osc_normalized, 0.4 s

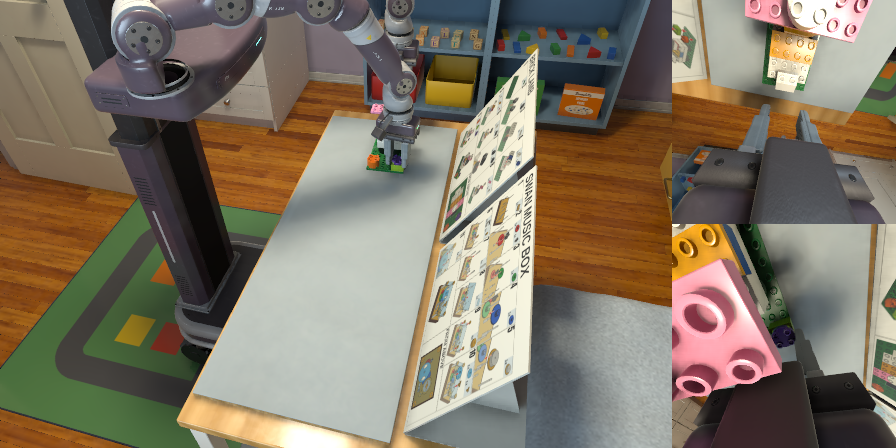R 477 75 49, 1 0 -100, 99 -13 1, 31. L 438 259 144, -1 0 -100, -100 -4 1, 39. Base. Camera 674 -967 873, -24 67 -70, 96 28 -6

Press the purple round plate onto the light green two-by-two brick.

[0.001, -0.003, -0.005, 0.000, 0.000, 0.000, 0.07, 0.000, 0.000, 0.000, 0.000, 0.000, 0.000, 0.16, 0.000, 0.000, 0.000]
